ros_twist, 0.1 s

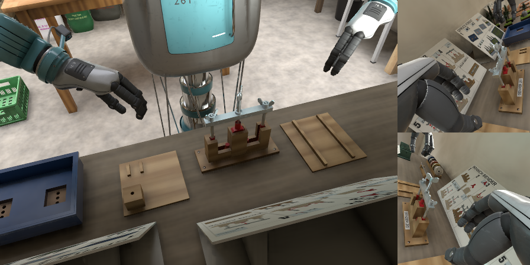R 418 -216 208, -1 38 -93, 62 73 29, 40, tips 15 19 125, 21 74 126, 4 74 125. L 404 236 208, 1 -37 -93, -66 69 -28, 40, tips 15 -19 125, 21 -75 126, 4 -74 125. Base. Camera 856 -161 565, -68 12 -72, 24 97 -6

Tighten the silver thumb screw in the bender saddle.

finished: true
